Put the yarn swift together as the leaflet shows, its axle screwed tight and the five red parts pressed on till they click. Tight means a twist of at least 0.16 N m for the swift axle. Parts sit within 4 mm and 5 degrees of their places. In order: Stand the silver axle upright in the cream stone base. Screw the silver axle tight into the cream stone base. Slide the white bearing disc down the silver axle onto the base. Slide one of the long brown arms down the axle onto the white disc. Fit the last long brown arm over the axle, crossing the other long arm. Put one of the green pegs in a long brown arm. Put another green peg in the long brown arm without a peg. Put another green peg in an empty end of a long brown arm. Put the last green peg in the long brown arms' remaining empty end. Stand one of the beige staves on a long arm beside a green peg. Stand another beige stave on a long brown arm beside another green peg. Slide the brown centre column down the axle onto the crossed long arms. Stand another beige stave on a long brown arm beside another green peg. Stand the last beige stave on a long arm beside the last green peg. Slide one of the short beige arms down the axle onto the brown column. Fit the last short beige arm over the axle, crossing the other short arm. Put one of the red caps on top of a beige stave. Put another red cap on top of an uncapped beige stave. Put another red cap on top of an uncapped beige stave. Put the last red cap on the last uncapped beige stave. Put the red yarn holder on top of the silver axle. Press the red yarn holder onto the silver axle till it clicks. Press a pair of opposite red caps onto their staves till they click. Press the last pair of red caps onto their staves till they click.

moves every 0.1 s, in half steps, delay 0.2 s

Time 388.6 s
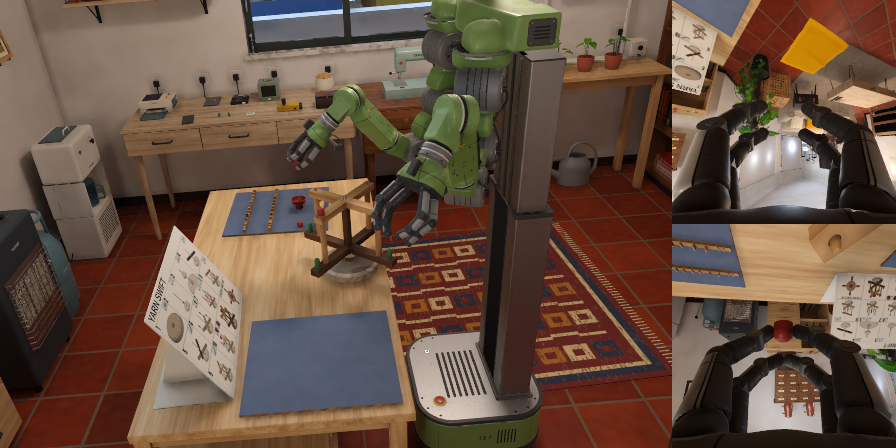C530 R461673654428568488517501401016t518484646i518516646m482506643r482492643e556687689 L518640482448569451568500427037t518526646i518474647m482474646r482526646e567655563

R526546484
R511550495
R503544502500498500500
R502528504
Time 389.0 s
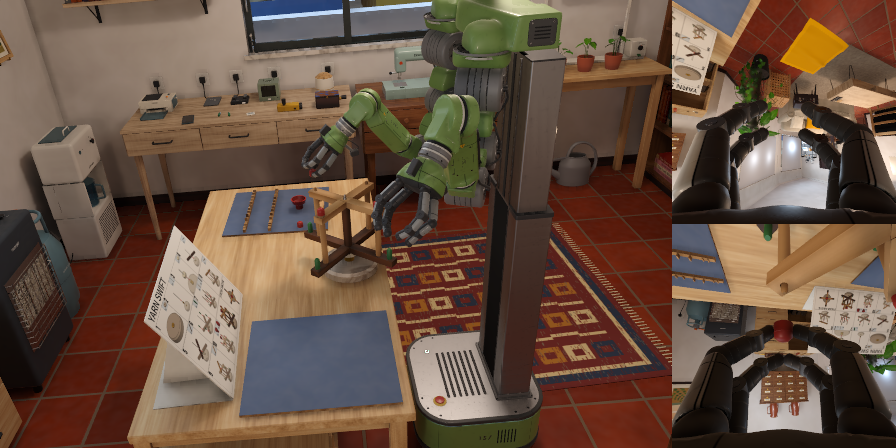C530 R469679647429568484523501403016t518484646i518516646m482506643r482492643e563689692 L518640482448569451568500427037t518526646i518474647m482474646r482526646e567655563

hold
hold
hold
R501510506
